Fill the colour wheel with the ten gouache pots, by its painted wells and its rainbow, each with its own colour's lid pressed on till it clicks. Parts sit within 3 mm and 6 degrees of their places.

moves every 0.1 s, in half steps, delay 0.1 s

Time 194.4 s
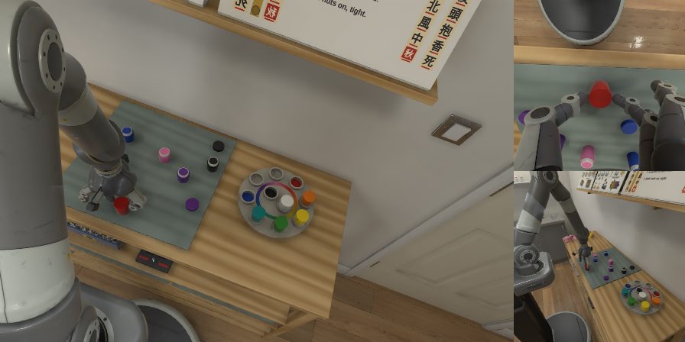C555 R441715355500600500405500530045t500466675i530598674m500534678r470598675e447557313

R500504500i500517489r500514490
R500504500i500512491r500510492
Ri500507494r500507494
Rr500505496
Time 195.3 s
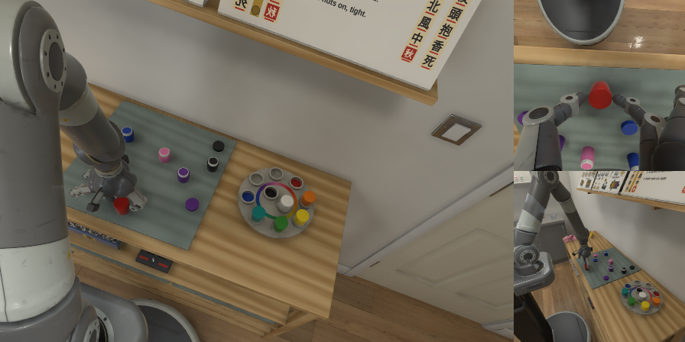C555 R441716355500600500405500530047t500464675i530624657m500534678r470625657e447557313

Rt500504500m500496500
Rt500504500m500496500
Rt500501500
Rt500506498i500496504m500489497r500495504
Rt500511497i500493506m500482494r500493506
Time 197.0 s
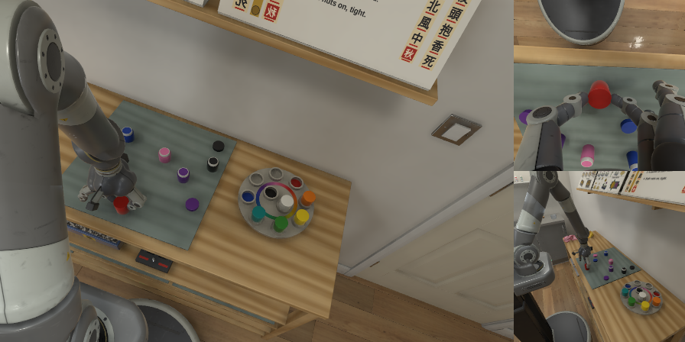C555 R441714355500600500405500530036t500469675i530599674m500528677r470596675e447556312

R500478500
R500478500
R500478500
R500478500
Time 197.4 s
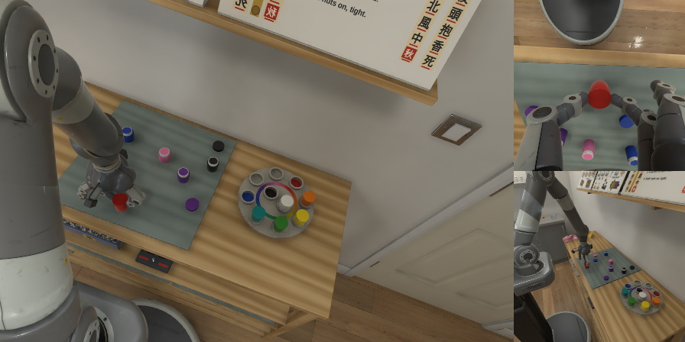C555 R441709355500600500405500530036t500469675i530596676m500528677r470595676e447554308

R500478498
R500480500
R502484500
R502490500
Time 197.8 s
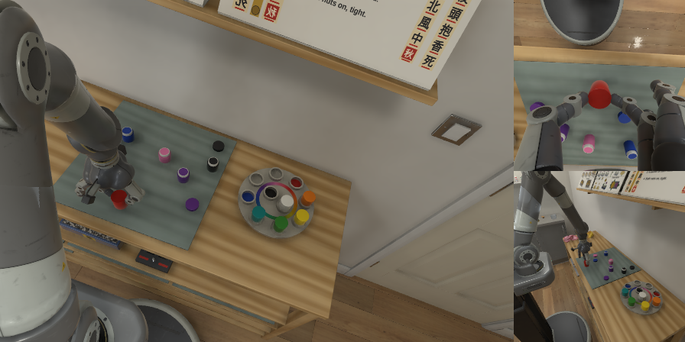C555 R441705355500600500405500530036t500469675i530596676m500528677r470595676e448551304

R500494500
R500496500
hold
hold
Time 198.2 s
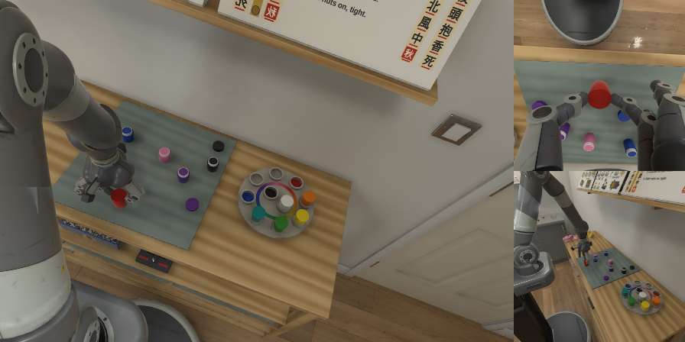C555 R441704355500600500405500530036t500469675i530596676m500528677r470595676e448551303

hold
R504496500
R510490503
R520486504
R529484508
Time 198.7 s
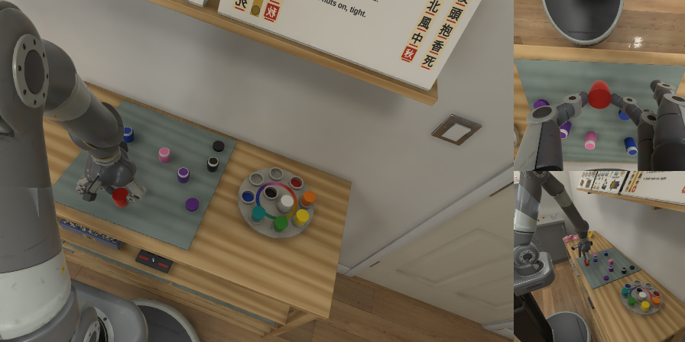C555 R442702356500600500405500530036t500469675i530596676m500528677r470595676e449550302

R543486511
R557490515
R568496518500498500500
R578498522
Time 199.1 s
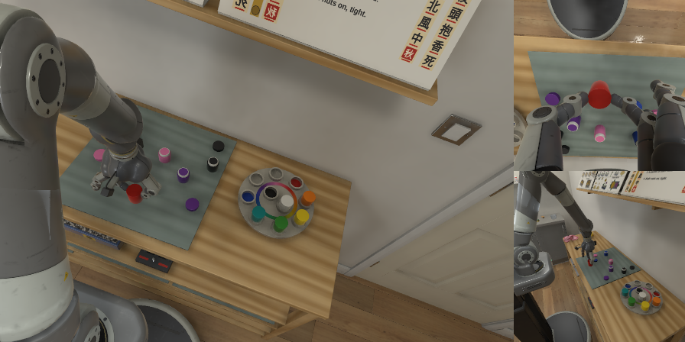C555 R453700359500600500405500530036t500469675i530596676m500528677r470595676e452550301

R582500522e524510515
R582500522500498498500
R580500522
R582500522500498500500
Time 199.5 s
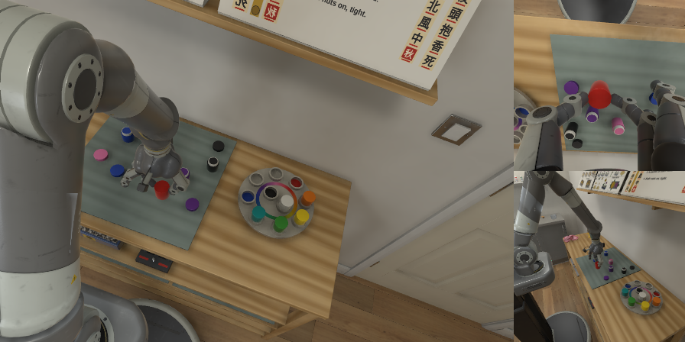C555 R471700364500600500404500528036t500469675i530596676m500528677r470595676e459552304

R582500522500498500500
R582500524
R582500522500498498500
R582500520
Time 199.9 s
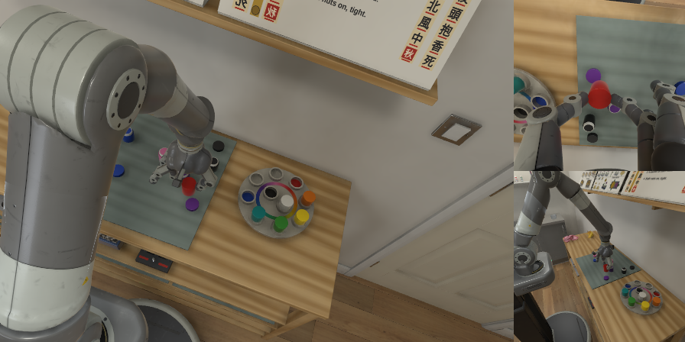C555 R489700369500600500404500527036t500469675i530596676m500528677r470595676e467555307

R582498522
R582498522
R582500522500498498500
R584500522
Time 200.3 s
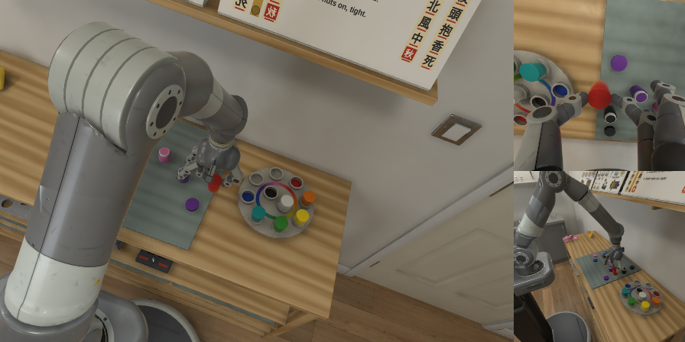C555 R507700374500600500404501526036t500469675i530596676m500528677r470595676e476560311

R584500522502498500500
R582500520502498500500
R584500520
R582500524500498498500
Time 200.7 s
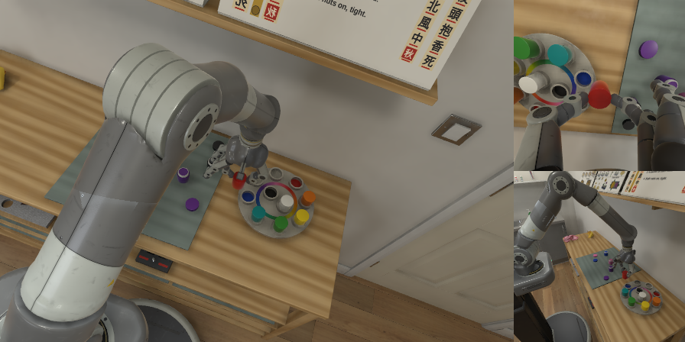C555 R526700378500600500403500525036t500469675i530596676m500528677r470595676e485566314

R582500524
R582500522
R582498522502498500500
R584498522
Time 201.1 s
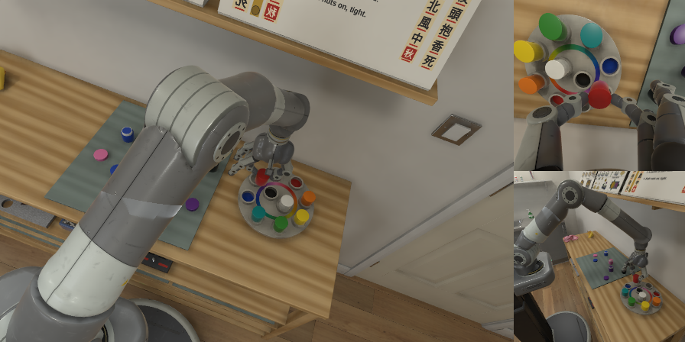C555 R544700384500600500403501524036t500469675i530596676m500528677r470595676e494574317

R582500522500498498500
R580500522500498498500
R580500522
R578502520
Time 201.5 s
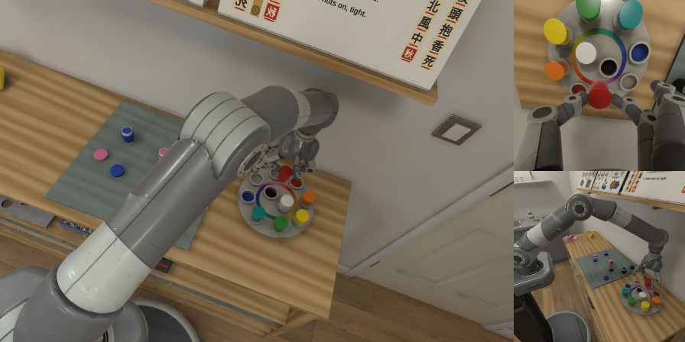C555 R563700389500600500402500522036t500469675i530596676m500528677r470595676e504586320

R564512518
R549522514
R525530507
R508534503
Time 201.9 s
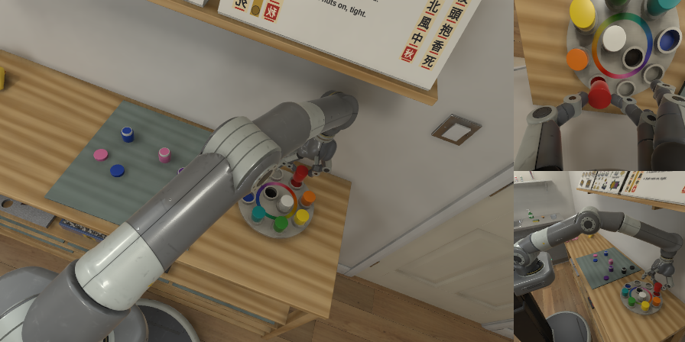C555 R576703392500600500402500522036t500469675i530596676m500528677r470595676e511601324

R500526502
R500516502
hold
R498502498
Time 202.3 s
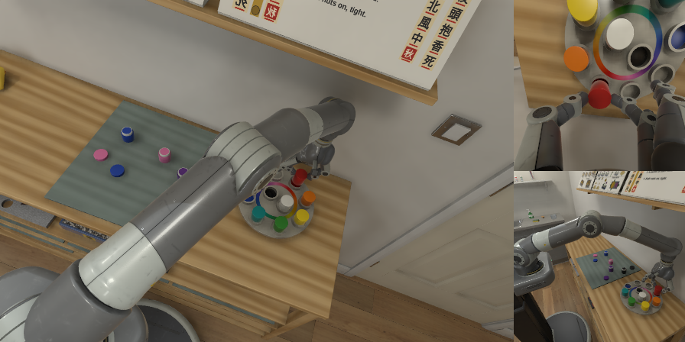C555 R576709393501600500402501522036t500469675i530596676m500528677r470595676e513604325

hold
hold
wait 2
R498502498
hold
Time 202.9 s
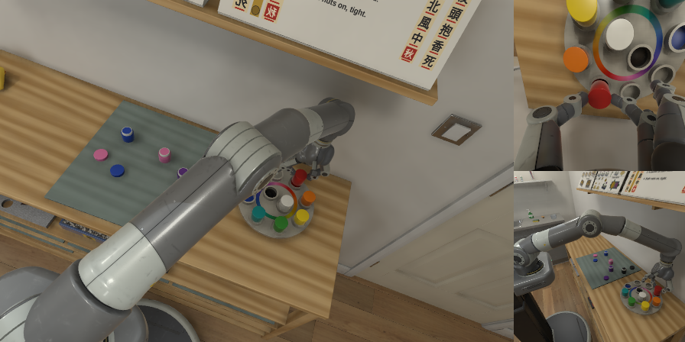C555 R576709392501600500402501522036t500469675i530596676m500528677r470595676e513604324

R498502500500500498500
R498504500
R498506500
R500508500
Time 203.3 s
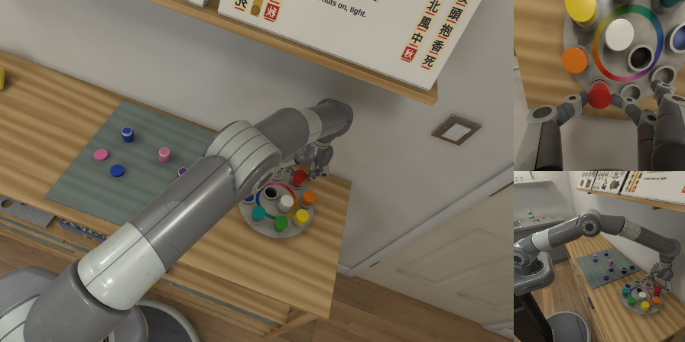C555 R575709392502600500403501522036t500469675i530596676m500528677r470595676e512603324

R502508500
R500508500
R500510500
R500510500
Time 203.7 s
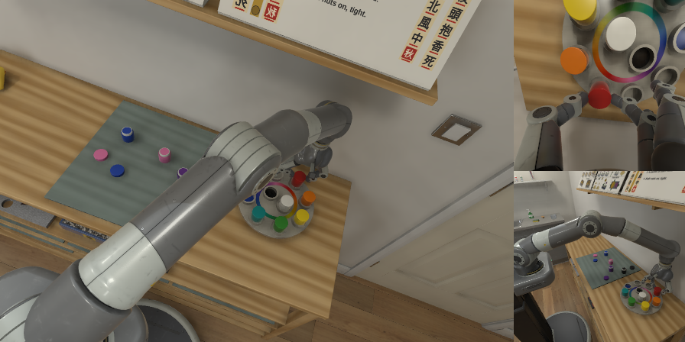C555 R576711392502600500402501522036t500469675i530596676m500528677r470595676e513605325

R500508500
hold
R498502500
hold
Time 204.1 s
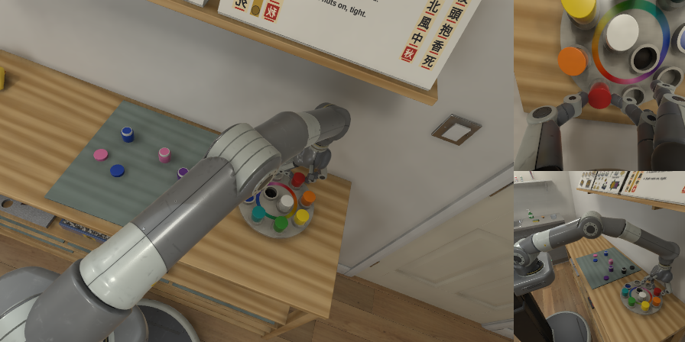C555 R576713392502600500402501522036t500469675i530596676m500528677r470595676e513606325

R500500500
hold
hold
hold
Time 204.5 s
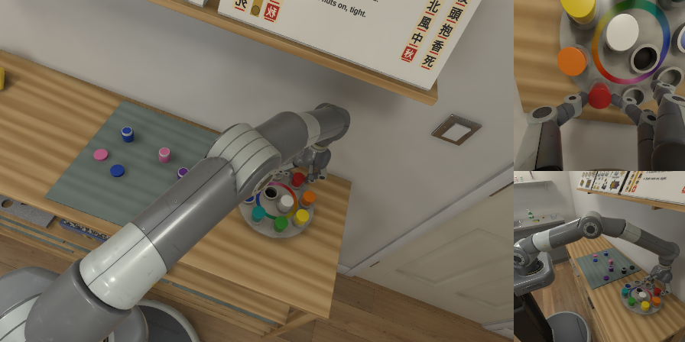C555 R576714392502600500402501522036t500469675i530596676m500528677r470595676e513606325

Rt500507498m500490497
Rt500499500m500499500
Rt500498500m500501500
Rt500497500m500502500
Rt500497500m500503500
Rt500495500i500508496m500506500r500508496
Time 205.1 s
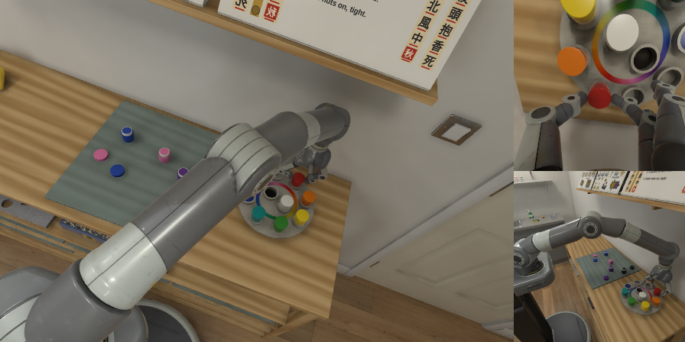C555 R575714392502600500402501522041t500467675i530596676m500531678r470595676e513606325

Ri500517490r500519490
Rt500496500i500520487r500520489
Ri500516489r500519487
Ri500513491r500512491
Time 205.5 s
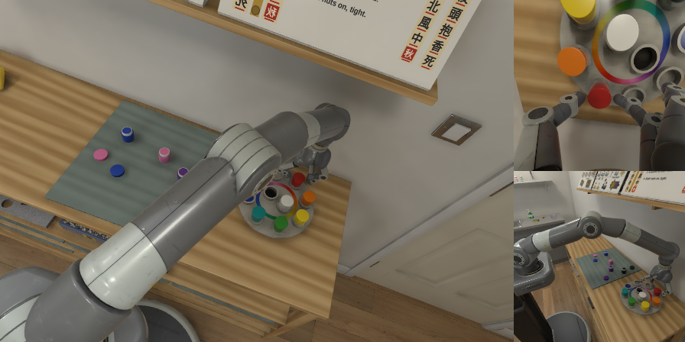C555 R576714392502600500402501522050t500462675i530612666m500536678r470613666e513606325

Ri500508494r500508493
Ri500506495r500505496
hold
Ri500505496r500504496
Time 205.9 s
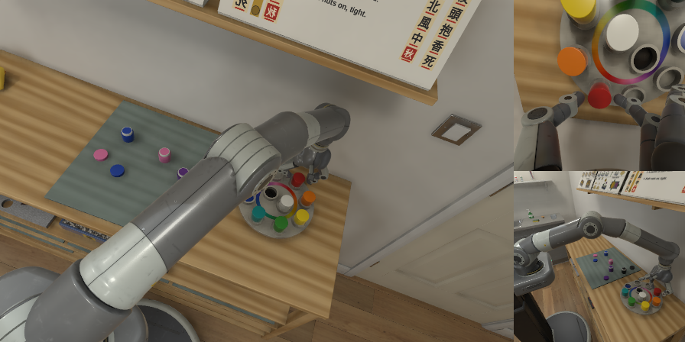C555 R576714392502600500402501522051t500461675i530621660m500536678r470622660e513606325

Rr500502498
R500496500i500503497
R500490500r500503497
R500480498
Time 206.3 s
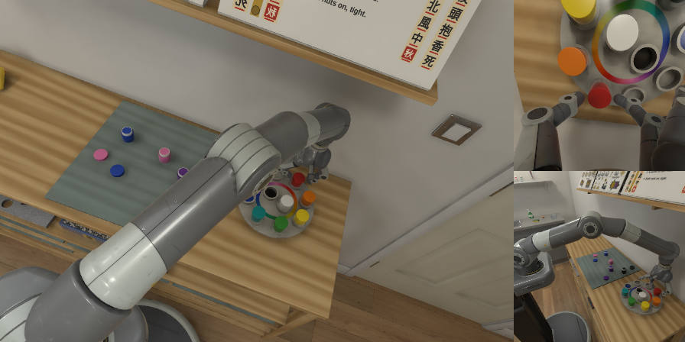C555 R576713392502600500402501522051t500461675i530625657m500536678r470622659e513606325

R500468498
R490460499e484474500
R474458501
R447466506
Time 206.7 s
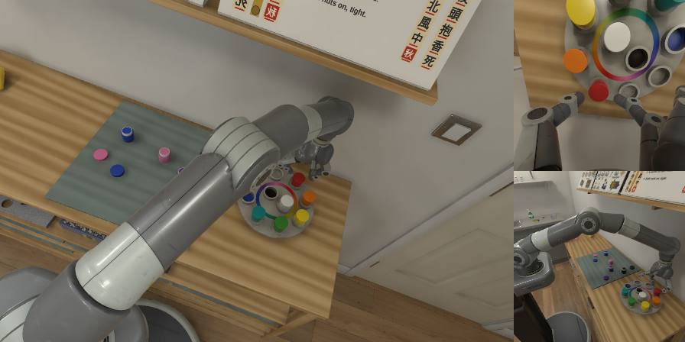C555 R574706392502600500402502522052t500461675i530625657m500536678r470623659e511601324

R425482505
R407496505498498502500
R399500506498496502500
R397500506500496500500
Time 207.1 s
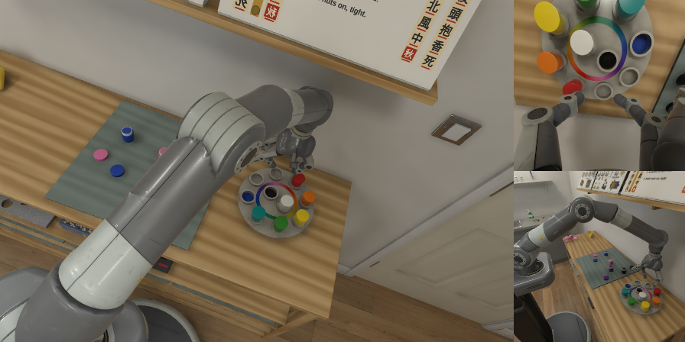C555 R556703393501600500402501521052t500461675i530625657m500536678r470623659e503589324

R399500504500496500500
R399500506498496502500
R398500508498496502500
R399500506500496502500
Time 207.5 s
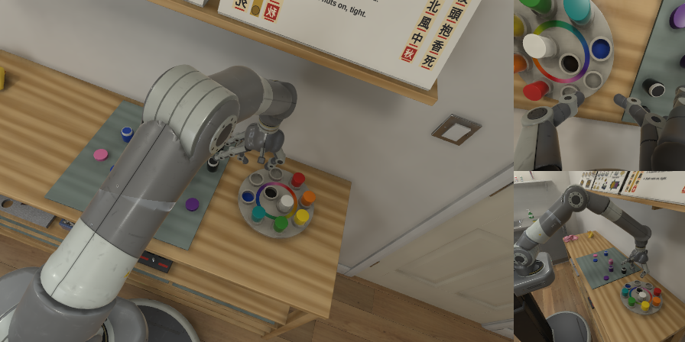C555 R534703394502600500402502518052t500461675i530625657m500536678r470623659e492579323

R399500506500496502500
R397498506500496502500
R397498506500496500500
R399498506500496500500e447478506
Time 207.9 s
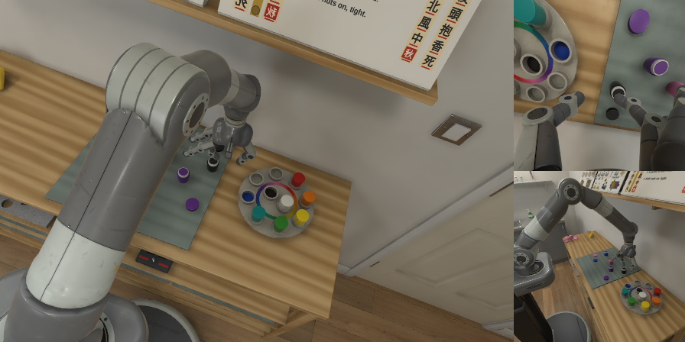C555 R511703396501600500401501515052t500461675i530625657m500536678r470623659e482573323

R397500506
R397502506498496502500
R397500506
R397498506500496500500
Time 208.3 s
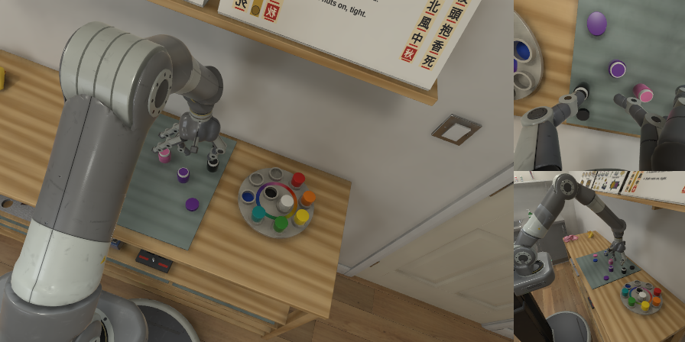C555 R488703397501600500401501512052t500461675i530625657m500536678r470623659e471569324

R397498506500496500500
R399500506500496502500
R401500506500494502500
R399500504
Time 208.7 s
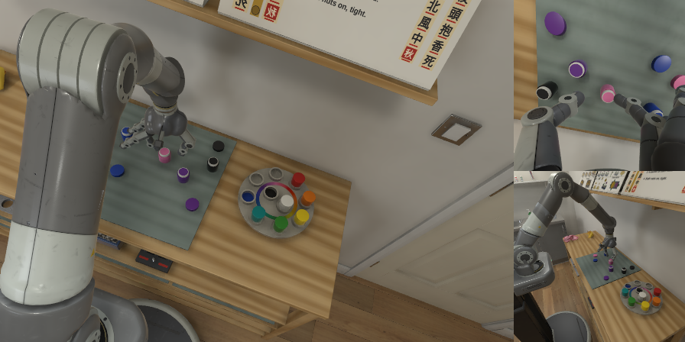C555 R465702398501600500400501510052t500461675i530625657m500536678r470623659e461567325

R397500504500496500500
R397500506500496500500
R397500506500496500500
R397500506500496500500
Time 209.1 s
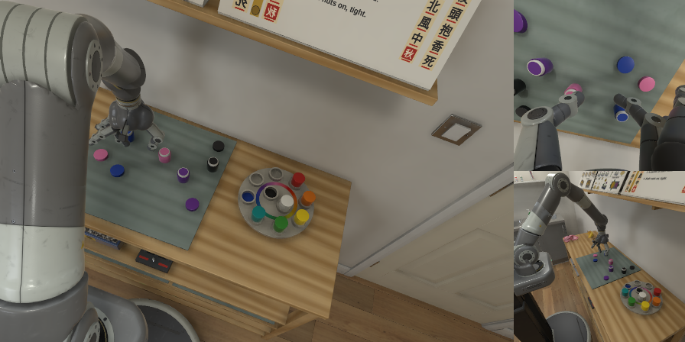C555 R442702399501600500400501506052t500461675i530625657m500536678r470623659e451567326

R397500506e449508506
R401504506500498502500
R409510505
R433526504
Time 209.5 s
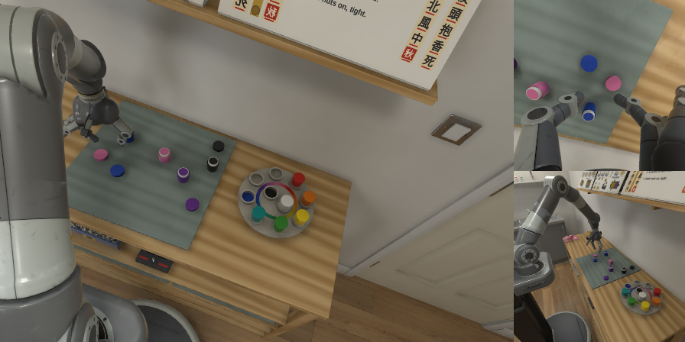C555 R419703400501600500400501505052t500461675i530625657m500536678r470623659e440569327

R466548502
R490556501
R500550500
R500536500
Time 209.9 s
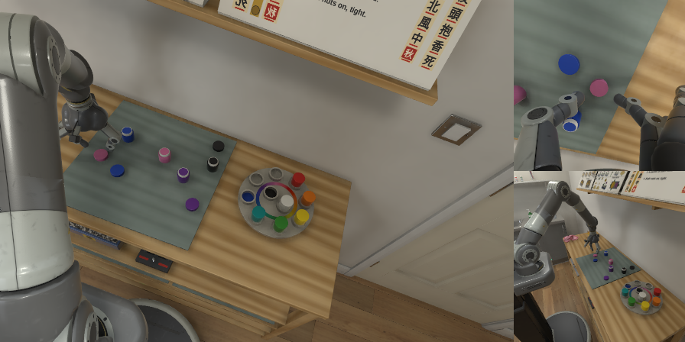C555 R412713401501600499400501505052t500461675i530625657m500536678r470623659e435575332

R500522500
R500512500
hold
hold
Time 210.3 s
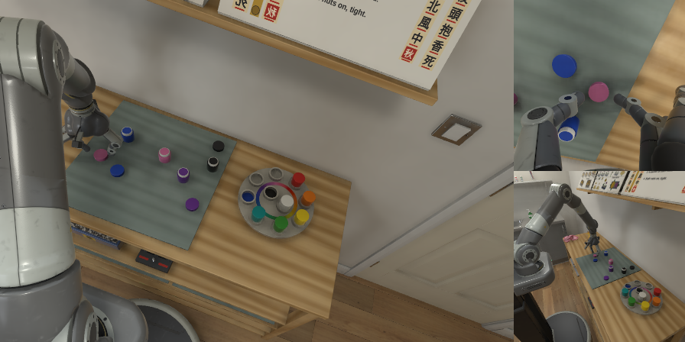C555 R412718401501600500400501505052t500461675i530625657m500536678r470623659e434578335

hold
R502504500
R502508500
R500512500
R500514500
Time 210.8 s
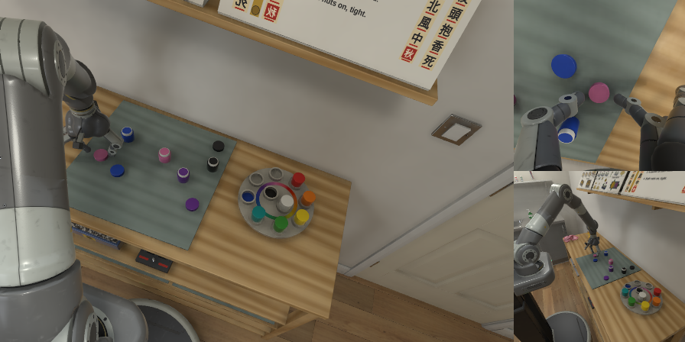C555 R412719401500600500400500504052t500461675i530625657m500536678r470623659e434579335

R502514500
R502514500
R500510500
R498506500
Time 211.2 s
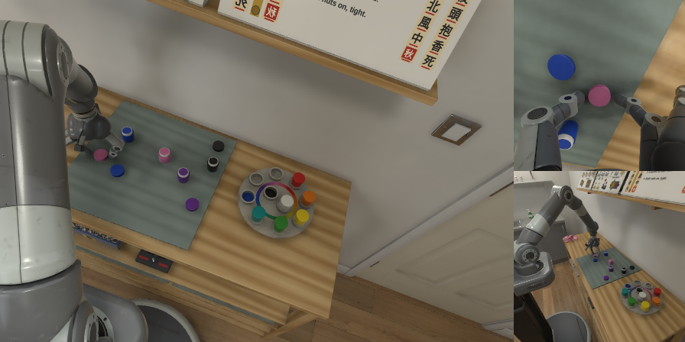C555 R413722401500600500400501505052t500461675i530625657m500536678r470623659e434581337

hold
R500502498
Rm500501501
hold
Rt500503501m500497501r500502498
Rt500504500m500496500
Rt500505500m500495500
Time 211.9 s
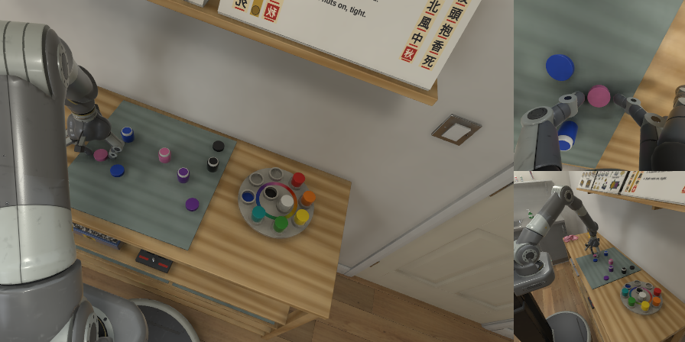C555 R412723401500600500400500505051t500462676i530625657m500535678r470622659e434581337

Rt500505500m500495500
Rt500505500m500495500
Rt500505500m500495500
Rt500505500m500495500
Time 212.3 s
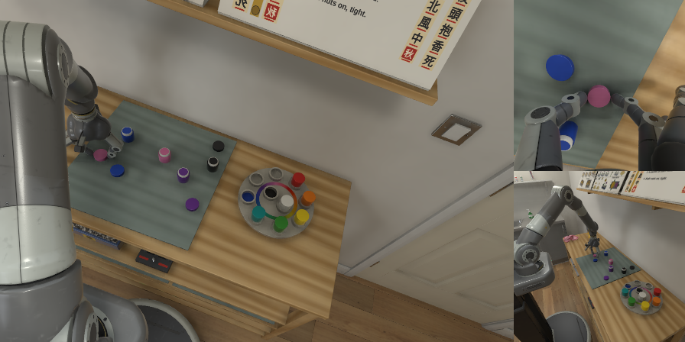C555 R412723401500600500400500505042t500467676i530625657m500531678r470622660e434581337

Rt500501500m500499500
Rt500503499i500497503m500494498r500502498
Rt500505498i500493506m500490497r500497503
Ri500493506r500493506
Rt500506499i500492506r500491507
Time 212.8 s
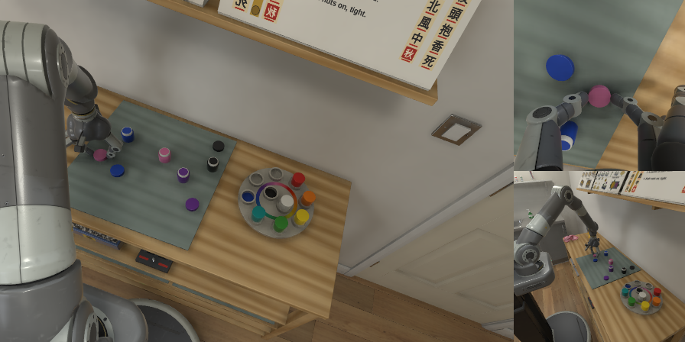C555 R412723401500600500400500505038t500469676i530622659m500529678r470620661e434581337

R500500500i500492506r500492506
Ri500492506r500494504
R502496500i500492505r500495503
R502492500i500492505r500495503
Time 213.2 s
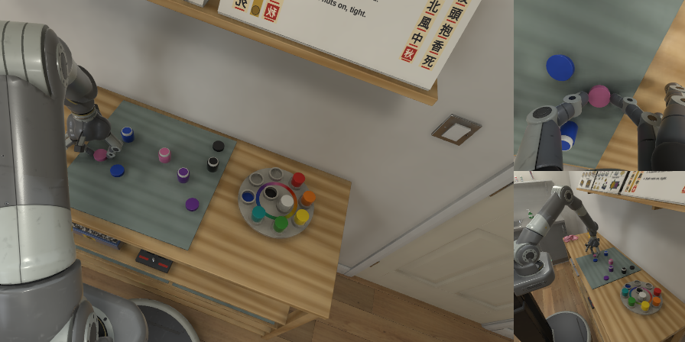C555 R412723401501600500400501505037t500469676i530613667m500529678r470611668e434581337

R500484500i500492505r500494504
R500476500i500492505r500494504
R500466500i500493504
R502460500r500499500
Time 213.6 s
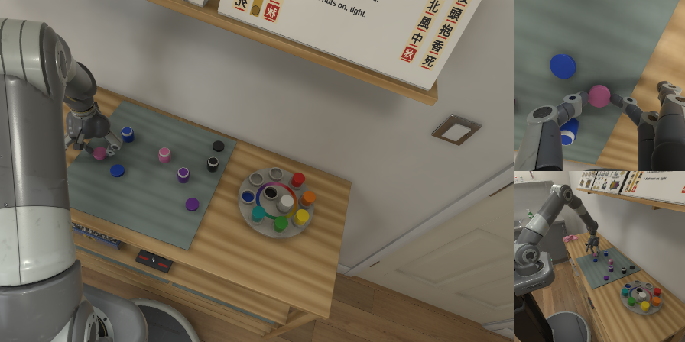C555 R413719401500600500400500504037t500469676i530603673m500529678r470605672e434579335

R506452501
R514450502500498500500e505474478
R538466505500494500500i500498501r500497501
R564488504498492500500r500495502
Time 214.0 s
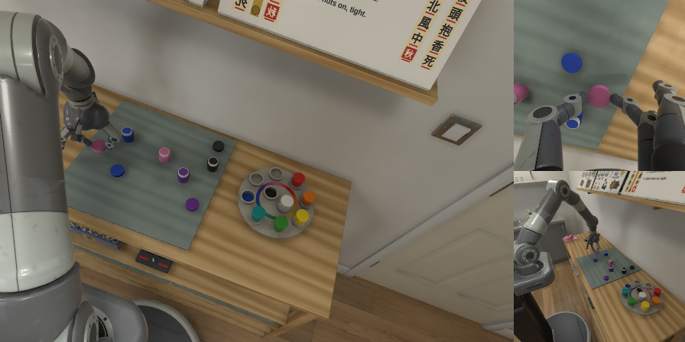C555 R414709401500600500400500504037t500469676i530599675m500529678r470603673e436573331

R580500506498492500500
R582500508500492500500r500495502
R582500508500492500500
R584500508500492500500
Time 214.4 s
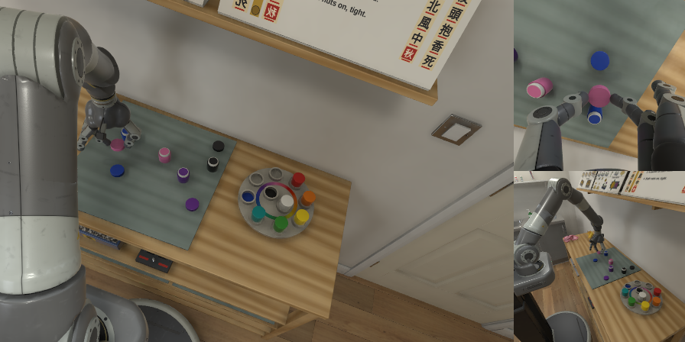C555 R430708402500600500400500497037t500469676i530597676m500529678r470598675e444572330

R582500508500492500500
R576500505500492498500
R566500504500492498500
R560500505500494500500
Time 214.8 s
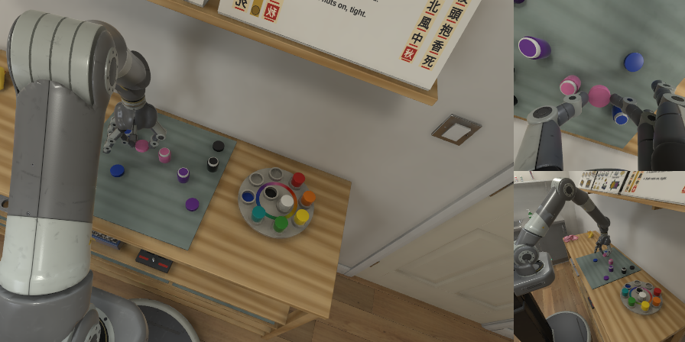C555 R448708404500600500400500491037t500469676i530597676m500529678r470596676e454572331

R552500504500496500500
R544502501
R532506502
R522510501
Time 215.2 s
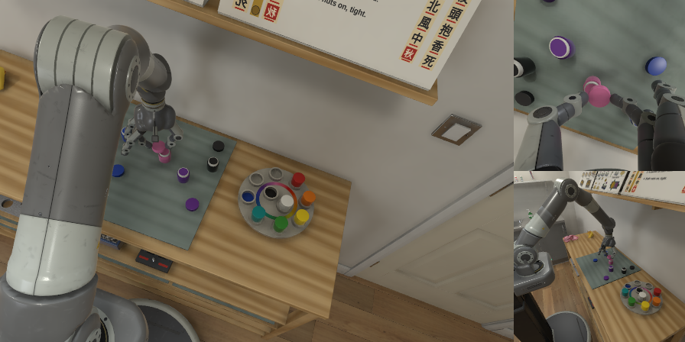C555 R459708405500600500401500487037t500469676i530597676m500529678r470596676e460573331

R512510501
R506508501
hold
R500502500
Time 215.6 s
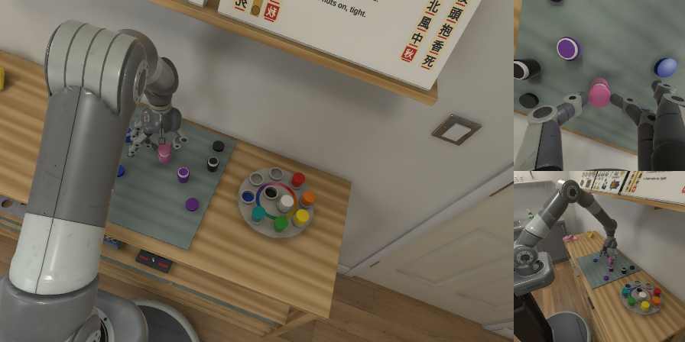C555 R463710405501600500401501488037t500469676i530597676m500529678r470595676e462574332

hold
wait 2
R498502500
R498506500
R498508500
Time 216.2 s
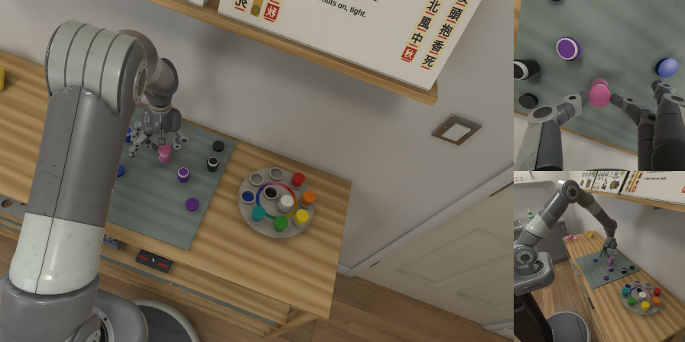C555 R462710405501600500401501488037t500469676i530597676m500529678r470595676e462574332

R500508500
R500508500
R500508500
R500506500
